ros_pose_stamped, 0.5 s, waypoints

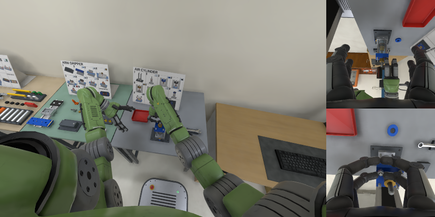R 500 107 152, 0 0 -100, 7 -100 0, 0, tips 18 -7 131, 18 7 131, -18 12 130, -18 -13 131. L 449 281 201, 0 -65 -76, 100 0 0, 126, tips 18 74 147, 18 -74 147, -18 -74 147, -18 74 147. Base. Camera 106 13 839, 58 8 -81, 14 -99 0
right_pose: {position: {x: 0.5004, y: 0.1067, z: 0.1521}, orientation: {x: -0.999, y: -0.037, z: 0.001, w: 0.001}}
right_gripper: {position: 0.0000}
right_thumb: {thumb_x: 0.0184, thumb_y: -0.0069, thumb_z: 0.1312}
right_index: {index_x: 0.0184, index_y: 0.0065, index_z: 0.1314}
right_middle: {middle_x: -0.0184, middle_y: 0.0118, middle_z: 0.1303}
right_ring: {ring_x: -0.0184, ring_y: -0.0129, ring_z: 0.1309}
left_pose: {position: {x: 0.4493, y: 0.2808, z: 0.2014}, orientation: {x: 0.665, y: 0.663, z: -0.244, w: 0.242}}
left_gripper: {position: 0.1261}
left_thumb: {thumb_x: 0.0184, thumb_y: 0.0740, thumb_z: 0.1466}
left_index: {index_x: 0.0184, index_y: -0.0741, index_z: 0.1465}
left_middle: {middle_x: -0.0184, middle_y: -0.0741, middle_z: 0.1465}
left_ring: {ring_x: -0.0184, ring_y: 0.0741, ring_z: 0.1465}
base: {forward: 0.0000, left: 0.0000, turn_left: 0.000}

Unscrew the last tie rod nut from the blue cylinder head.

right_pose: {position: {x: 0.4991, y: 0.1116, z: 0.1517}, orientation: {x: -0.987, y: -0.158, z: -0.003, w: 0.001}}
right_thumb: {thumb_x: 0.0184, thumb_y: -0.0032, thumb_z: 0.1278}
right_index: {index_x: 0.0184, index_y: -0.0009, index_z: 0.1268}
right_middle: {middle_x: -0.0184, middle_y: 0.0026, middle_z: 0.1267}
right_ring: {ring_x: -0.0184, ring_y: -0.0031, ring_z: 0.1267}
left_pose: {position: {x: 0.4493, y: 0.2809, z: 0.2014}, orientation: {x: 0.665, y: 0.663, z: -0.244, w: 0.242}}
base: {forward: 0.0000, left: 0.0001, turn_left: 0.000}
